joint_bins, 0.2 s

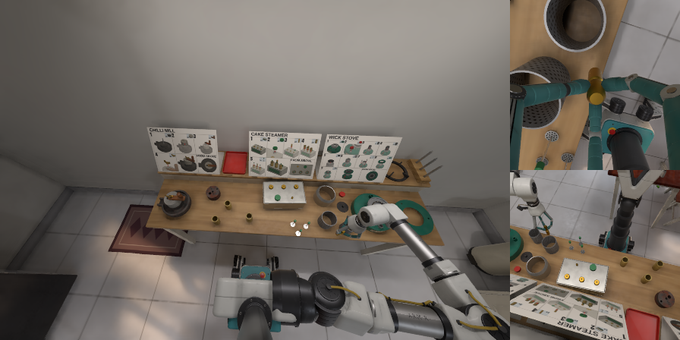R joints 65 103 -77 116 -91 75 28, 310 -472 106, 0 0 -100, -97 23 0, 15, tips 0 -12 198, 12 8 198, -12 7 199. Torso joints 369. Base. Camera 67 -8 1081, 54 3 -84, 5 -100 -1

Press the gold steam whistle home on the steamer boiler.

137 129 144 130 137 150 129 29 128 128 128 128 128 128 128 128 128 126 128 128 128
